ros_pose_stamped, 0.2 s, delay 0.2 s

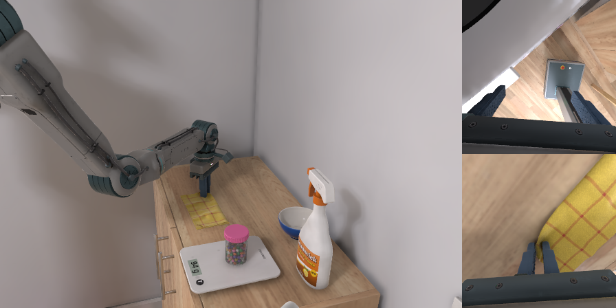R 632 -337 14, 0 -1 -100, -100 -4 0, 11. L 341 340 438, 0 0 -100, 0 -100 0, 110. Camera -370 -948 678, 81 42 -41, 46 -89 1
right_pose: {position: {x: 0.6317, y: -0.3367, z: 0.0138}, orientation: {x: 0.723, y: -0.691, z: 0.001, w: 0.003}}
right_gripper: {position: 0.0115}
left_pose: {position: {x: 0.3410, y: 0.3403, z: 0.4382}, orientation: {x: 1.000, y: 0.000, z: -0.001, w: 0.000}}
left_gripper: {position: 0.1100}

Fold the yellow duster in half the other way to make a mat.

right_pose: {position: {x: 0.6234, y: -0.3371, z: 0.0097}, orientation: {x: 0.723, y: -0.691, z: 0.001, w: 0.004}}
right_gripper: {position: 0.0055}
left_pose: {position: {x: 0.3420, y: 0.3397, z: 0.4381}, orientation: {x: 1.000, y: 0.000, z: -0.001, w: 0.000}}
